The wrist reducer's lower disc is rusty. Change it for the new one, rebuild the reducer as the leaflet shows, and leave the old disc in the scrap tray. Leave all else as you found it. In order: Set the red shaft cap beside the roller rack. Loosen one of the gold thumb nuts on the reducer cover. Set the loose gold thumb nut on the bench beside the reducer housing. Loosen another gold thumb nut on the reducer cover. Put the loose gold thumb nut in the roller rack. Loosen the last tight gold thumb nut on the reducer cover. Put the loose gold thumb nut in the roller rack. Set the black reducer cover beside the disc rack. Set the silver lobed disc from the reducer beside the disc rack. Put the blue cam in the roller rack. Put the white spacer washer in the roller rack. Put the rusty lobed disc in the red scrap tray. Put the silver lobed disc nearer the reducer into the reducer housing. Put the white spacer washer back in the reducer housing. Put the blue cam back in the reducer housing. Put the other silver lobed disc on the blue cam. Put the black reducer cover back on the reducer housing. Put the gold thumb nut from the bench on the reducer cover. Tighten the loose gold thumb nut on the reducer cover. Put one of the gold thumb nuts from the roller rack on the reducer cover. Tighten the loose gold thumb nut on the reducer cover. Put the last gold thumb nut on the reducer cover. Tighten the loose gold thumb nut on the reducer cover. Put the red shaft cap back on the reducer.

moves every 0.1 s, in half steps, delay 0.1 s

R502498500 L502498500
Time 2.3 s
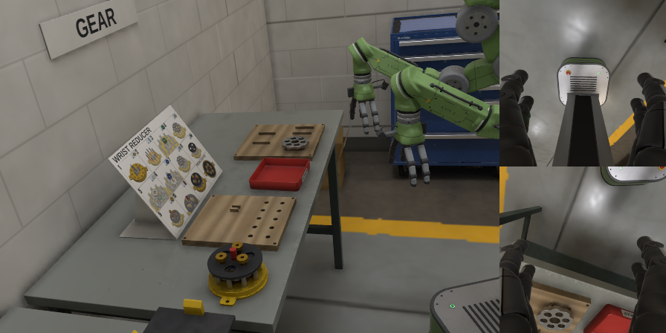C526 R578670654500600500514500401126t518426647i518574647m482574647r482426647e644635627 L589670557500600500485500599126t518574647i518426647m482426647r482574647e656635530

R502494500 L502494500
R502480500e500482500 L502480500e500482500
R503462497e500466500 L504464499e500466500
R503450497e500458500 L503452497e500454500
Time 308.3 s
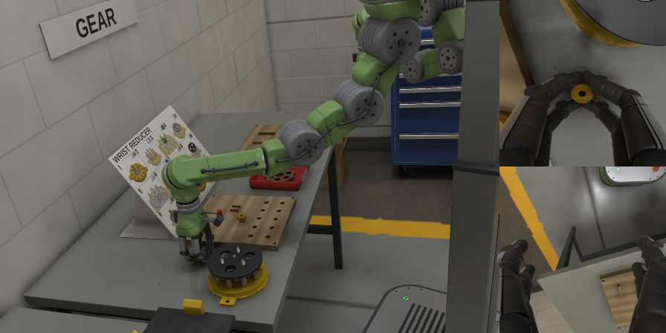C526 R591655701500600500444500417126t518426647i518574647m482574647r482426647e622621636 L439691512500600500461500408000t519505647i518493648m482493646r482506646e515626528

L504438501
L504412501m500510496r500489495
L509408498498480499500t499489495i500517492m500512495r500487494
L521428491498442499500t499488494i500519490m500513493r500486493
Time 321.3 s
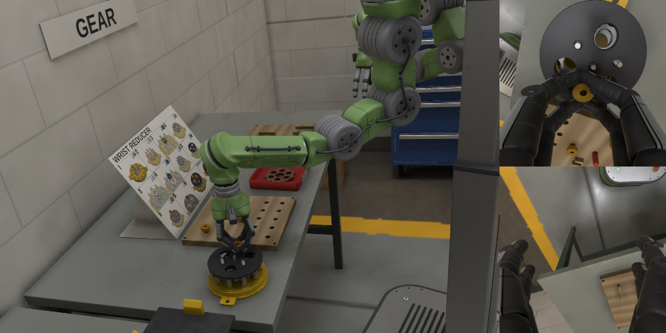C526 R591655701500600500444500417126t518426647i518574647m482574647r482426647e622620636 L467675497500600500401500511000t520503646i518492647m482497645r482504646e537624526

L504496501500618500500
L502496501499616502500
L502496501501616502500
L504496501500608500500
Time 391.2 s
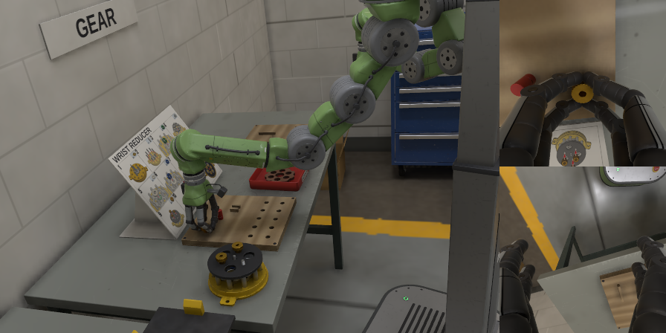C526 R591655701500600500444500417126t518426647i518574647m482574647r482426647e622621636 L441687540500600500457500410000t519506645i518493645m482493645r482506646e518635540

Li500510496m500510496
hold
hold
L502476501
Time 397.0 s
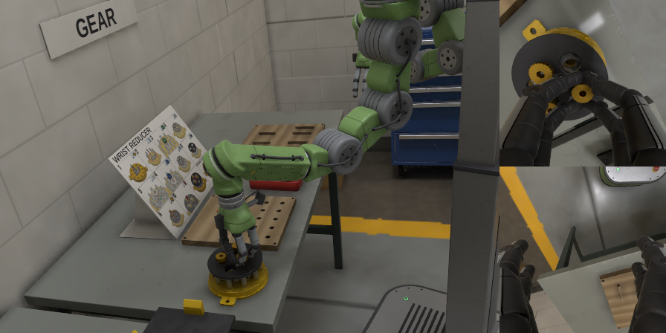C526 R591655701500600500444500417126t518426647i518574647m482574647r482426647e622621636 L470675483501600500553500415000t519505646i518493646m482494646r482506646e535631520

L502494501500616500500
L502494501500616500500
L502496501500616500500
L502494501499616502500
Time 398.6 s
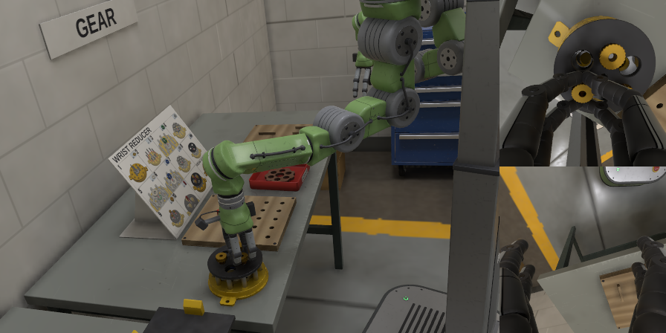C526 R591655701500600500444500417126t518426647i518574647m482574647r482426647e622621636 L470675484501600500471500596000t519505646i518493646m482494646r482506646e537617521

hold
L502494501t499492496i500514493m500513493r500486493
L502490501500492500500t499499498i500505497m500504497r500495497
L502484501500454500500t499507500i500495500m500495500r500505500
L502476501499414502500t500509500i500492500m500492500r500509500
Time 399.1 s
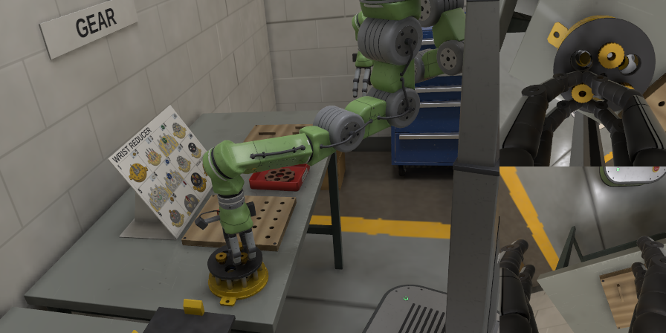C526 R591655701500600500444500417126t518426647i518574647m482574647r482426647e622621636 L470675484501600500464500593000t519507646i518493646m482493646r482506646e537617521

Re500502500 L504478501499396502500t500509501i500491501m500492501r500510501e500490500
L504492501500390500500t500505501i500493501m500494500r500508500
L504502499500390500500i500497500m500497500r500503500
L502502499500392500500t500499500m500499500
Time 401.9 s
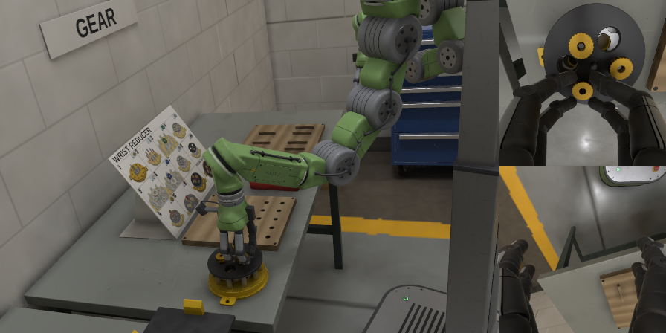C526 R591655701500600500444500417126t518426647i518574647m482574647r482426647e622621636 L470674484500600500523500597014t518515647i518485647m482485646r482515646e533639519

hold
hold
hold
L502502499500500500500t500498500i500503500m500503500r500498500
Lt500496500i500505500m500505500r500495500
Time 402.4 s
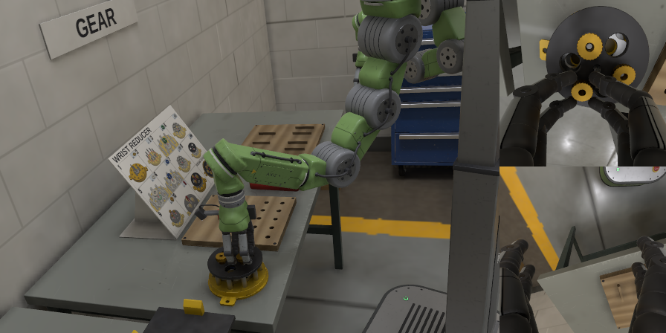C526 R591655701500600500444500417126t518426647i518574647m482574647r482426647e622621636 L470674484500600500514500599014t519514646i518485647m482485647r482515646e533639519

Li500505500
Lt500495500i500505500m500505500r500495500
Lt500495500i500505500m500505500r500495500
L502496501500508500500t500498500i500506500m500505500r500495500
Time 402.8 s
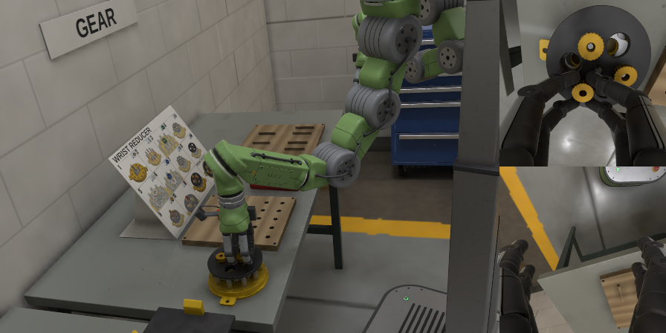C526 R591655701500600500444500417126t518426647i518574647m482574647r482426647e622621636 L470675483500600500514500599005t519511647i518489647m482490647r482511647e533639519

L504498501500546500500i500502499m500502499r500498499
L504498501500588500500t500495497i500508496m500508496r500492496
L504498501500606500500t500489495i500515492m500515493r500485493
L502498501500608500500t500488495i500519491m500517492r500483492
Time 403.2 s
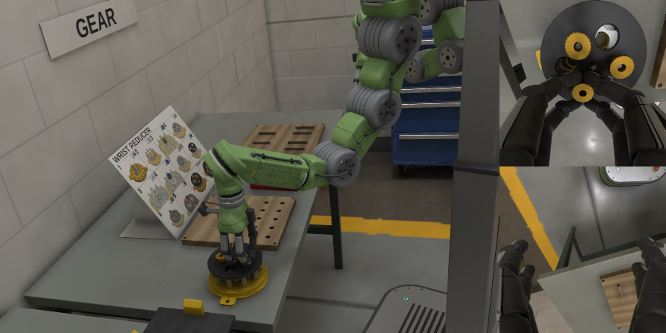C526 R591655701500600500444500417126t518426647i518574647m482574647r482426647e622621636 L470675483501600500556500583000t519507646i518492647m482493646r482508646e533638519

L502496501500608500500
L504496501502610501500i500517492
L504496501502610501500
L504496501499608502500
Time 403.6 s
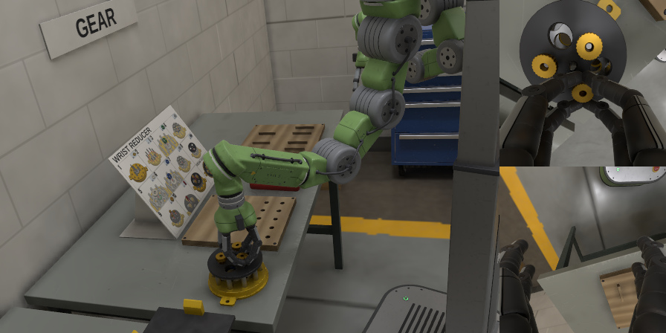C526 R591655701500600500444500417126t518426647i518574647m482574647r482426647e622621636 L470675483500600500599499514000t519505646i518493646m482495646r482507646e534636519

L504496501499608502500
L504496501500608500500
L504496501500610500500
L504496501500610500500
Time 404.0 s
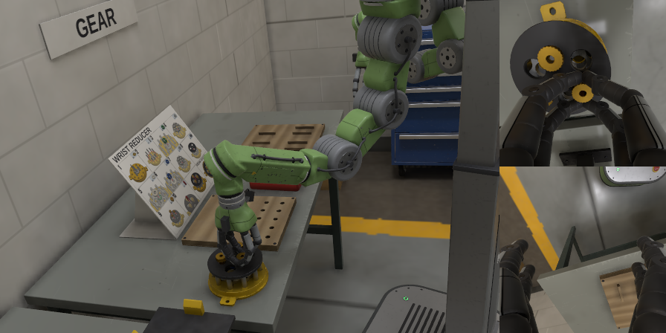C526 R591655701500600500444500417126t518426647i518574647m482574647r482426647e622621636 L470675484500600500577500436000t519505646i518493646m482495646r482507646e535634520

L504496501500608500500
L504496501500608500500
L504496499500608500500
L504496499499608502500
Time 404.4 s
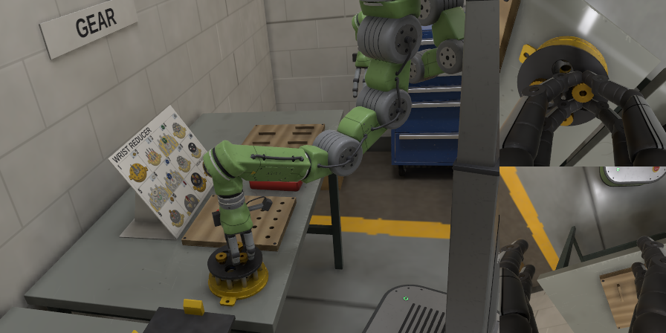C526 R591655701500600500444500417126t518426647i518574647m482574647r482426647e622621636 L470675484500600500504500400000t519505646i518493646m482495646r482507646e535631520

L502496499499608502500
L502496499500608500500
L502496501500608500500
L502498499499610502500
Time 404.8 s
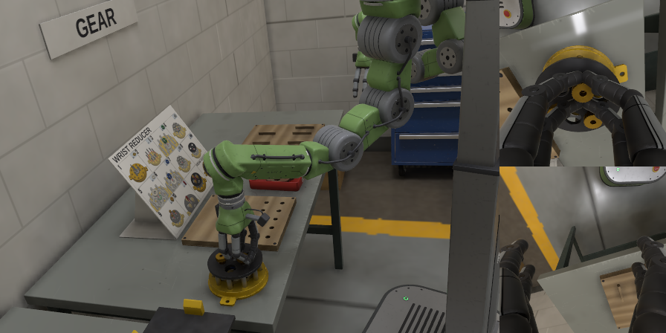C526 R591655701500600500444500417126t518426647i518574647m482574647r482426647e622621636 L470675484500600501437501423000t519505646i518493646m482495646r482507646e536628520

L502496499499610502500
L502496499500608500500
L502498501500608500500
L502498499499610502500
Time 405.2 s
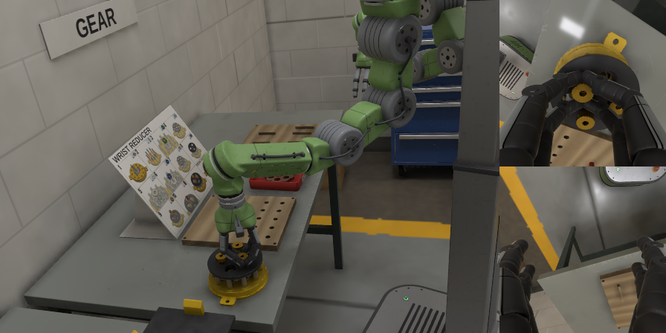C526 R591655701500600500444500417126t518426647i518574647m482574647r482426647e622621636 L470675484501600500400501495000t519505646i518493646m482495646r482507646e536625521

L502496499499610502500
L502496501500608500500
L502498501500608500500
L502498501500602500500
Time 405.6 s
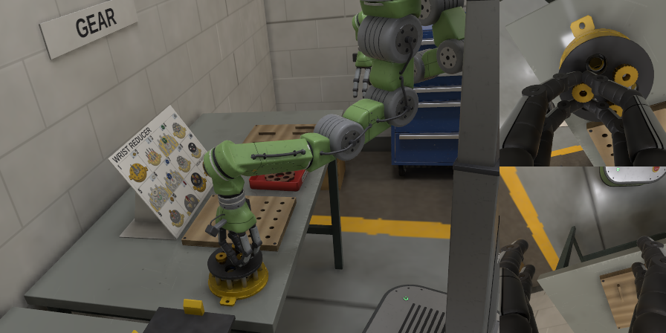C526 R591655701500600500444500417126t518426647i518574647m482574647r482426647e622621636 L470675483500600500437500577000t519505646i518493646m482495646r482507646e537621521

L502496501500564500500
hold
hold
hold
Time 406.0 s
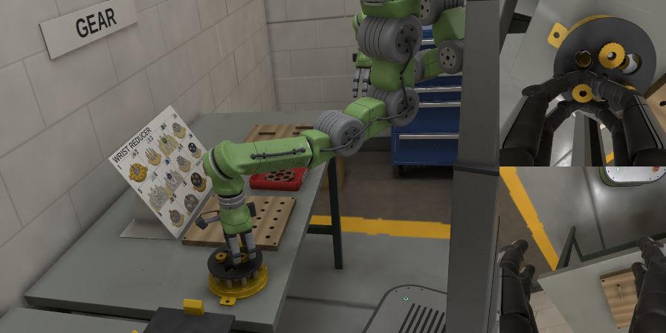C526 R591655701500600500444500417126t518426647i518574647m482574647r482426647e622621636 L470675483501600500471500596000t519505646i518493646m482495646r482507646e537620521

Lt499492496i500515493m500512494r500486494
L502492501499492502500t499499498i500506496m500504497r500495497
L502486501499452502500t499507500i500496499m500494500r500505500
L502480501500410500500t499509501i500492500m500491501r500508501
L502480501500390500500t499509501i500491501m500491501r500509501
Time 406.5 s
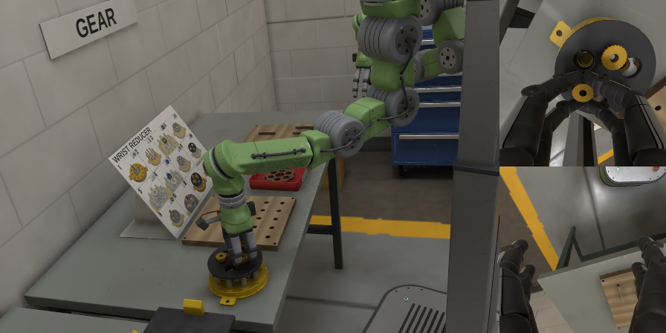C526 R591655701500600500444500417126t518426647i518574647m482574647r482426647e622621636 L470675483500600500456500590000t519508645i518493646m482493646r482507646e537620521

L504490501500386500500t500505501i500492501m500493501r500507501
L504498501500386500500i500497500m500497500r500503500
L502500501500384500500t500499500m500500499r500501500
L502500499500386500500t500499500i500501500m500501500r500499500
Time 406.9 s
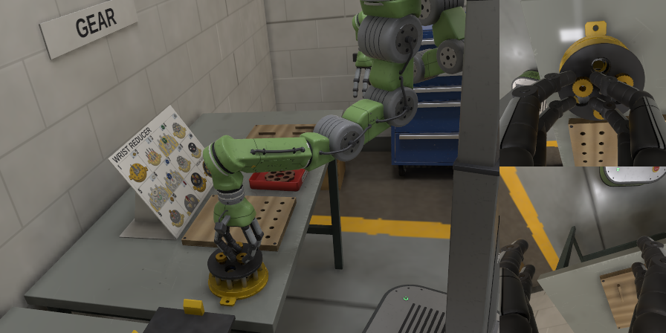C526 R591655701500600500444500417126t518426647i518574647m482574647r482426647e622621636 L470672484500600500403500525016t518516647i518484646m482484647r482516647e536623521

L502498499500386500500m500501500
L504498501500386500500
L504498501500386500500
L502498501500386500500
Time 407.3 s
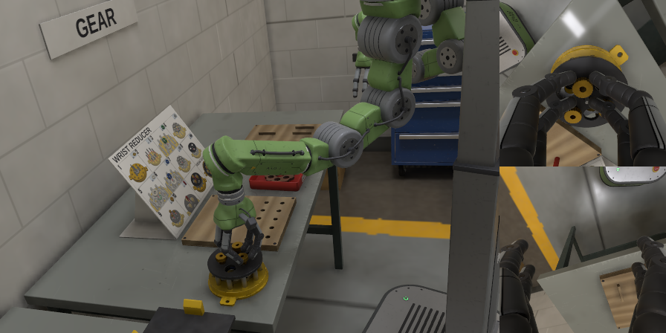C526 R591655701500600500444500417126t518426647i518574647m482574647r482426647e622621636 L470672483500600500419500442014t518515647i518485646m482485647r482516647e536627520

L502498501500386500500
L502498501500386500500
L502500501500386500500
L502498501500386500500
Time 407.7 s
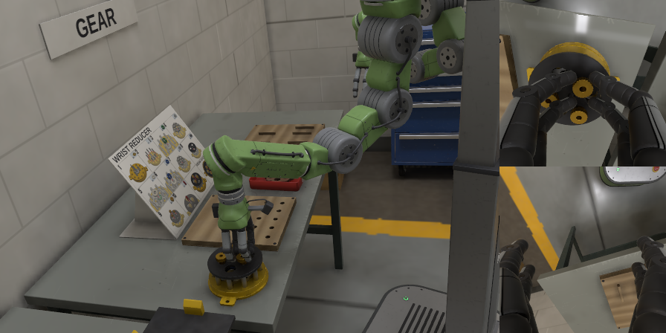C526 R591655701500600500444500417126t518426647i518574647m482574647r482426647e622621636 L470672483500600500504500400014t518515647i518485646m482485647r482515647e535632520

L504498501500386500500
L502498499500386500500
L502498499500388500500
L502498501500386500500
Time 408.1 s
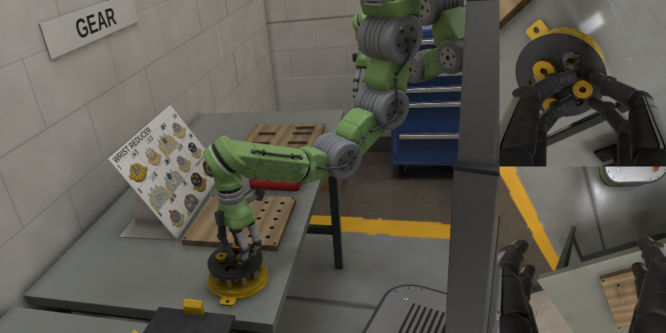C526 R591655701500600500444500417126t518426647i518574647m482574647r482426647e622621636 L470672483500600500572500431014t518515647i518485646m482485647r482515647e534634519

L502498501499386502500
L502498501499386502500
L504498501500386500500
L504498501502386501500
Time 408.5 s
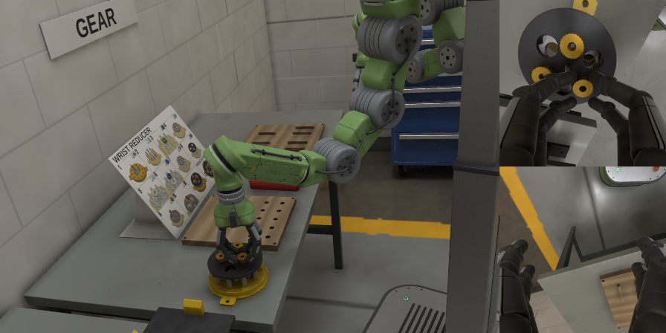C526 R591655701500600500444500417126t518426647i518574647m482574647r482426647e622621636 L470672483500600500598500522014t518515647i518485646m482485647r482515647e533637519

L502500501500386500500
L502508501500386500500
L502514501500394500500
L502510501499434502500
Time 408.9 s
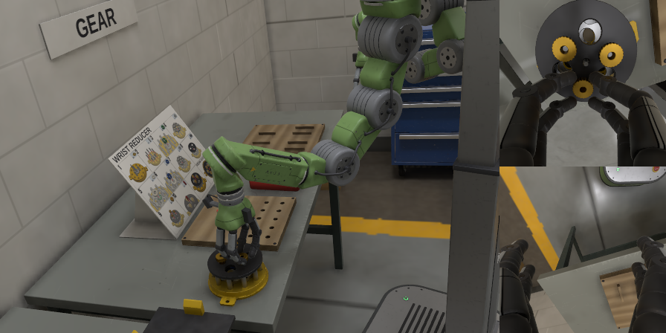C526 R591655701500600500444500417126t518426647i518574647m482574647r482426647e622621636 L470673484500600500555500583014t518515647i518485646m482485647r482515647e533638519

Le507482504
L504498501500498500500
hold
hold
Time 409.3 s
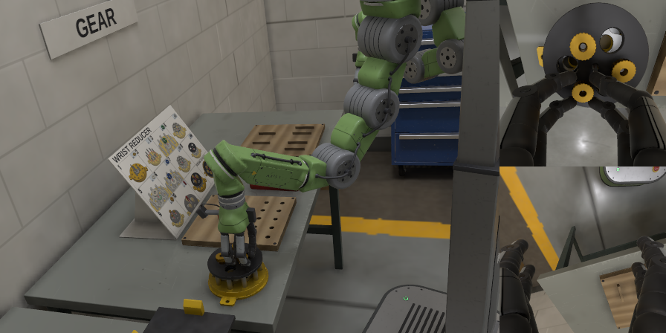C526 R591655701500600500444500417126t518426647i518574647m482574647r482426647e622621636 L470675484500600500529500596014t518515647i518485646m482485647r482515647e533640519

Lt500497500i500502500m500503500r500497500
L504498499t500495500i500504500m500505500r500495500
Lt500495500i500505500r500495500
Lt500495500i500505500m500505500r500495500
Lt500500499i500505500m500505500r500495500
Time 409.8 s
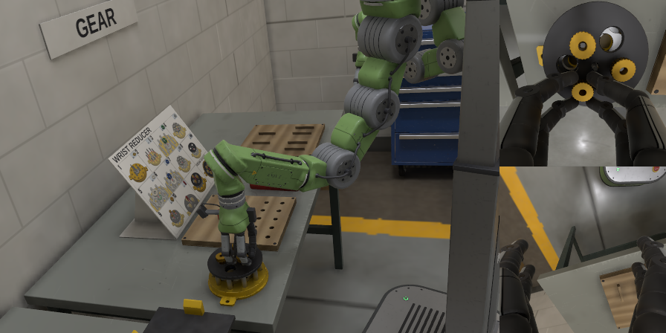C526 R591655701500600500444500417126t518426647i518574647m482574647r482426647e622621636 L470675483500600500529500596007t518511647i518488647m482489647r482511647e533640519

L502498501500508500500t500501500i500499500m500505500r500494500
L502500501500548500500i500499500m500505500
L504500501500592500500t500494498i500506497m500505497r500494497
L502498501499610502500t500490496i500513495m500509495r500490494
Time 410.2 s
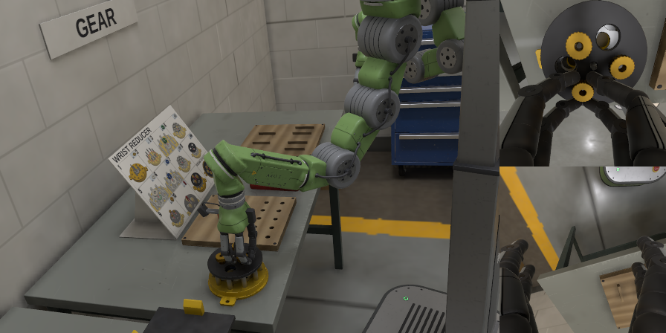C526 R591655701500600500444500417126t518426647i518574647m482574647r482426647e622621636 L471675483500600500553500585008t519512647i518488647m482494647r482508648e533639519

L502498501500614500500t500488495i500517493m500512493r500486492
L502496501500614500500t500489495i500517492m500513493r500486492
L502496501500614500500i500516493m500514493r500485493
L504496501500614500500
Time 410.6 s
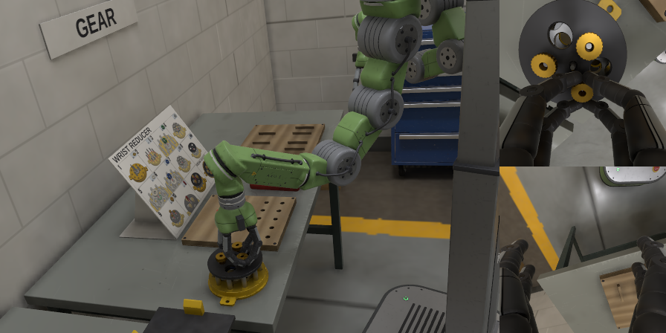C526 R591655701500600500444500417126t518426647i518574647m482574647r482426647e622621636 L470675483500600500599500514000t519506645i518492646m482495645r482506646e534637519

L504496501500614500500
L504496501500614500500
L504496501500614500500
L504496501500614500500
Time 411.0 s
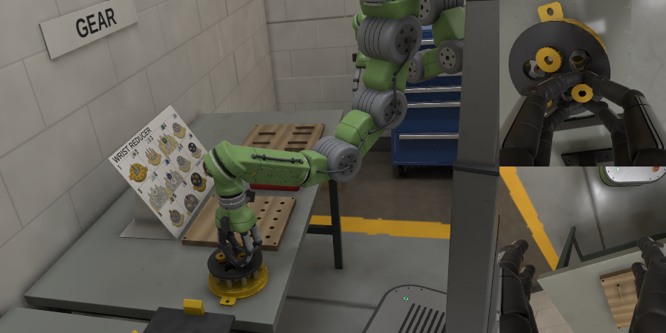C526 R591655701500600500444500417126t518426647i518574647m482574647r482426647e622621636 L470675483500600500581500442000t519505645i518492646m482495645r482506646e534636520

L504496501500614500500
L504496501500614500500
L504496501500614500500
L504496501500614500500
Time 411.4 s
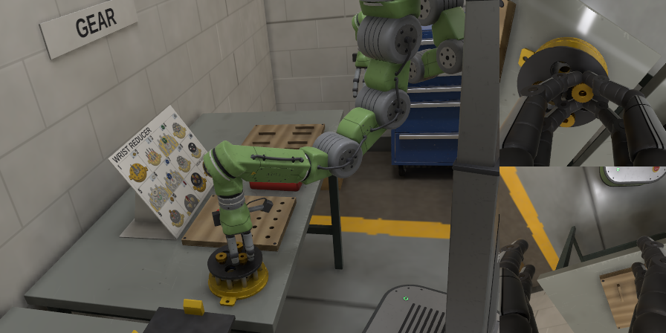C526 R591655701500600500444500417126t518426647i518574647m482574647r482426647e622621636 L470675483500600500497500400000t519506645i518493646m482495645r482506646e535632520

L504496501500616500500
L504496499499614502500
L504496499499614502500
L504496499500614500500
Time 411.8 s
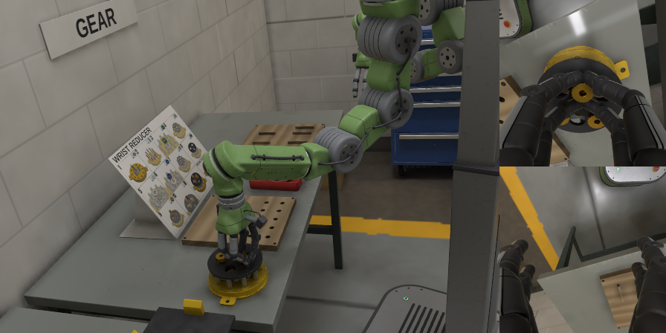C526 R591655701500600500444500417126t518426647i518574647m482574647r482426647e622621636 L470675484500600500421500439000t519506645i518493646m482495645r482506646e536629521

L504496499500614500500
L504496499500614500500
L504496499500614500500
L504496499499614502500
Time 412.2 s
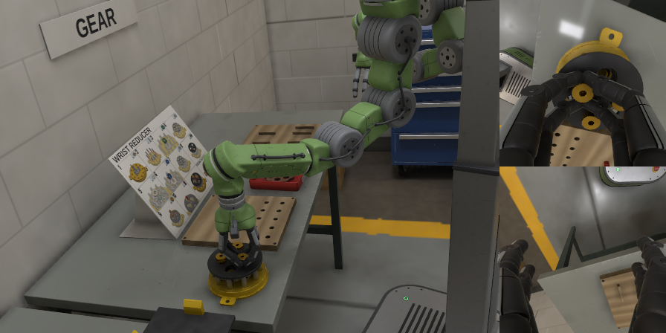C526 R591655701500600500444500417126t518426647i518574647m482574647r482426647e622621636 L470675484500600500401500511000t519506645i518493646m482495645r482506646e537626521

L502496499499614502500
L502496499500614500500
L502496499500606500500
L502496501500566500500
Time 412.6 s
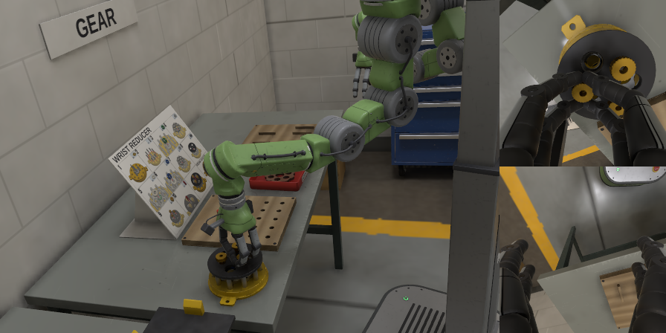C526 R591655701500600500444500417126t518426647i518574647m482574647r482426647e622621636 L470675484500600500453500588000t519506645i518493646m482495645r482506646e537622521

Le505460503
Lt499493497i500512494m500511494r500487493e506464502
L504496501499500502500t499494498i500510496m500510496r500489495
Lt499495498m500509496
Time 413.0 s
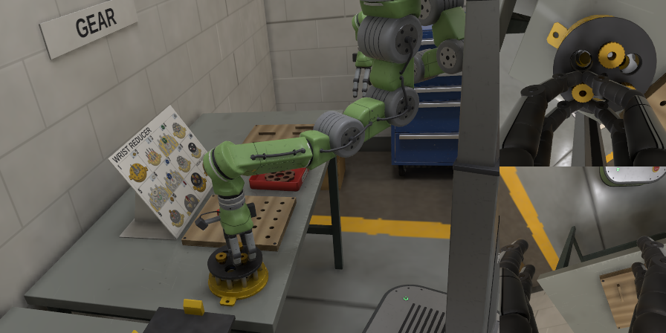C526 R591655701500600500444500417126t518426647i518574647m482574647r482426647e622621636 L470675484500600500471500596000t519506645i518493646m482495645r482506646e537620521

hold
Lt499494497
Le498470499
Le498470499
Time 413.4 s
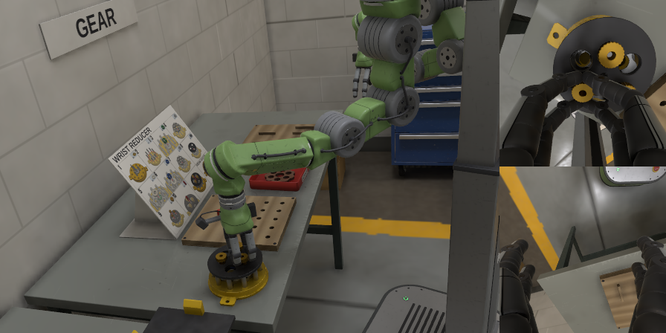C526 R591655701500600500444500417126t518426647i518574647m482574647r482426647e622621636 L470675484500600500471500596000t519506645i518493646m482495646r482506646e538620521

Le498476499
Lt499495498i500509496m500508496r500490496
Lt499501500i500503498m500501499r500498498
L502490501500474500500t499507501i500495500m500493501r500506500
L502482501500428500500t499509501i500493500m500491501r500508500
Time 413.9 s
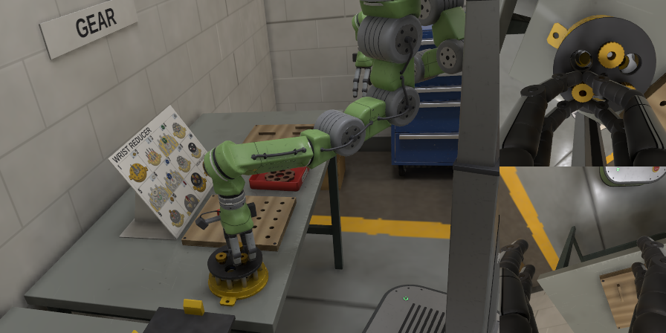C526 R591655701500600500444500417126t518426647i518574647m482574647r482426647e622621636 L470675484500600500468500595000t519507646i518492646m482494646r482507646e538619521

L504480501500396500500t500508501i500492501m500491501r500508501
L504488501500388500500t500504500m500493500r500507500
L502496501500388500500t500501500i500498500m500497500r500503500
L502500501500386500500m500500499r500501500
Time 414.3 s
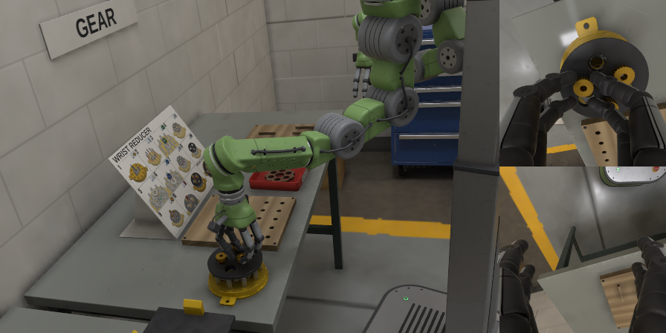C526 R591655701500600500444500417126t518426647i518574647m482574647r482426647e622621636 L471672484500600500411500546015t518516647i518485647m482484647r482516646e537621521

L502500501500388500500m500501500r500499500
L502498499500388500500
L502498499500386500500
L504498501500388500500
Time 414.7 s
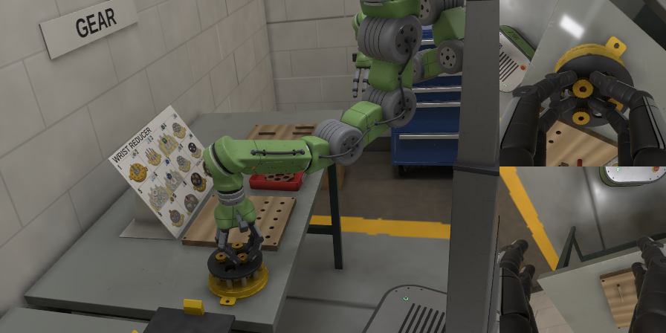C526 R591655701500600500444500417126t518426647i518574647m482574647r482426647e622621636 L470672483500600500407500462015t518515647i518485646m482484647r482516646e536625521

L504498501500388500500
L502498501500386500500
L502500501500388500500
L502498501500388500500
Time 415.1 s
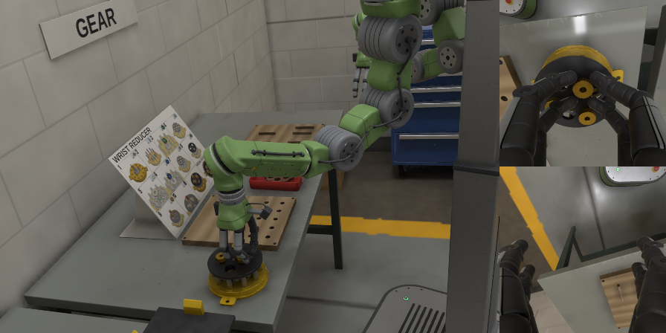C526 R591655701500600500444500417126t518426647i518574647m482574647r482426647e622621636 L471672483500600500469500405015t518515647i518485646m482484647r482515646e536629520

L502498501500388500500
L502498499500386500500
L502498501500386500500
L502498501500388500500
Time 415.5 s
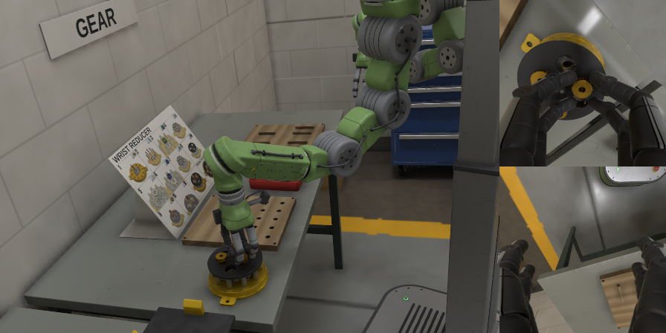C526 R591655701500600500444500417126t518426647i518574647m482574647r482426647e622621636 L470672483500600500561500421015t518515647i518485646m482484647r482515646e534633520

L502498501500388500500e498506499
L502498501499388502500e500500500
L504498501499388502500e500500500
L504498501500386500500e502500501
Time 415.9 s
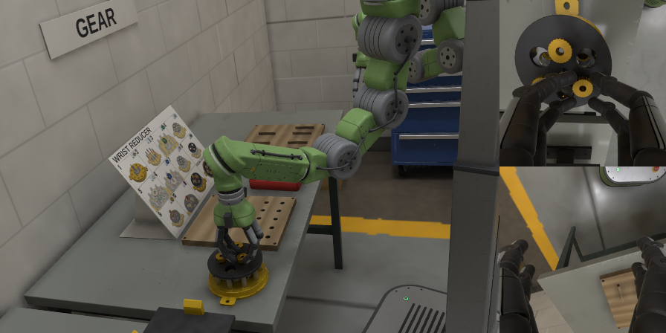C526 R591655701500600500444500417126t518426647i518574647m482574647r482426647e622621636 L470672483500600500600500495015t518515647i518485646m482484647r482515646e534634519

L504498501502386501500e498500499
L502498501499386502500e500500500
L502504499500388500500
L502514501500388500500
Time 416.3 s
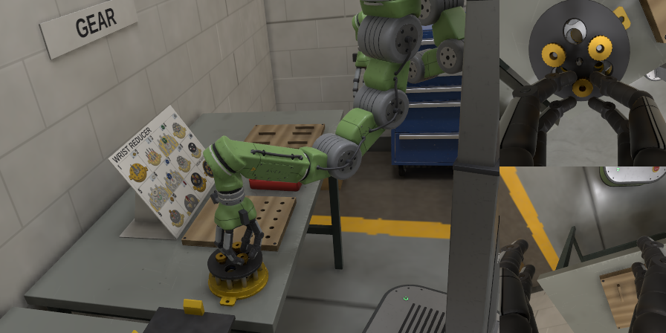C526 R591655701500600500444500417126t518426647i518574647m482574647r482426647e622621636 L470672483500600500576500565015t518515647i518485646m482484647r482515646e534634519

L502514501499412502500
L502506501499458502500
hold
hold
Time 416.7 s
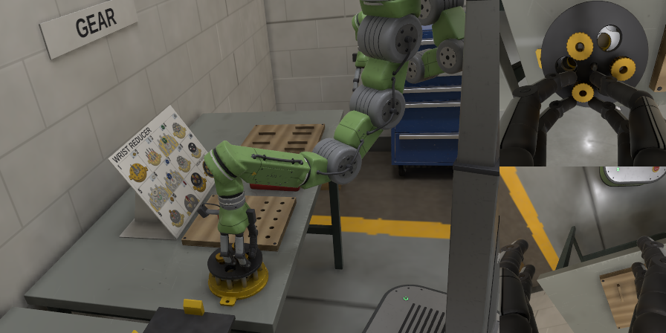C526 R591655701500600500444500417126t518426647i518574647m482574647r482426647e622621636 L470675483500600500534500594015t518515647i518485646m482484647r482515646e534637519

L504496501500502500500t500497500i500502500m500503500r500498500
Lt500495500i500504500m500505500r500496500
Lt500495500m500505500r500496500
Lt500495500i500504500m500505500r500496500
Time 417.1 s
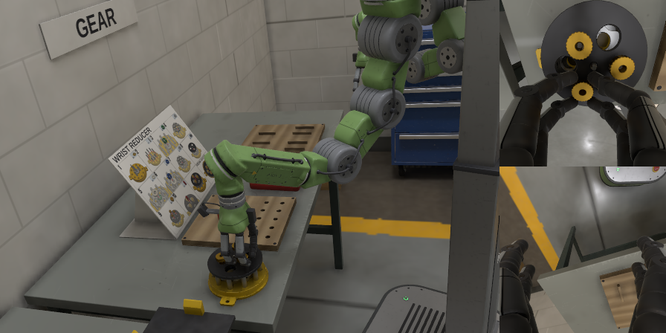C526 R591655701500600500444500417126t518426647i518574647m482574647r482426647e622621636 L470675483500600500535500594009t518512647i518487646m482487647r482513646e534637519

Lt500495500i500504500m500505500r500496500
L504498499500508500500t500494500i500505500m500505500r500496500
L504498499500548500500i500499500m500506500r500495500
L504498501500590500500t500495499r500495500
